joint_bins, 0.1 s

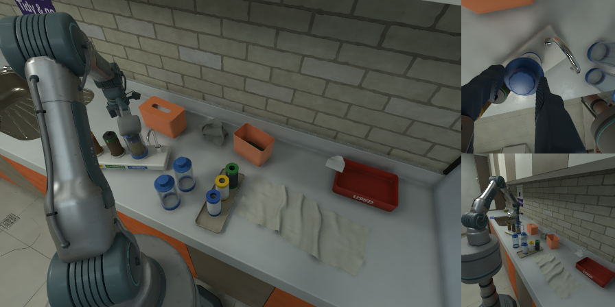R joints -47 42 92 0 46 -109, 441 439 212, 0 0 -100, -40 -91 0, 56. Torso joints 391. Base. Camera 49 -263 901, 56 33 -76, 53 -85 1

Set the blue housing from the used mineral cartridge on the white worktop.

126 128 128 127 128 160 160 128 128 128 128
